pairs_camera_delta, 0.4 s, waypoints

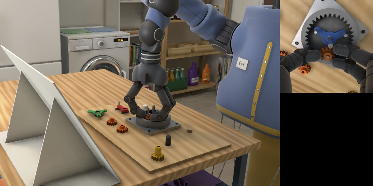R 26 77 1078, -3 95 30, 91 15 -39, 22, tips 0 -22 158, 15 22 160, -15 22 160. Camera 450, 3 -95 -31

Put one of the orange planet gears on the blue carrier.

position x=+0 y=+0 z=+0 grip=+10 thumb thumb_x=+0 thumb_y=-6 thumb_z=+0 index index_x=+0 index_y=+4 index_z=+0 middle middle_x=+0 middle_y=+5 middle_z=+0
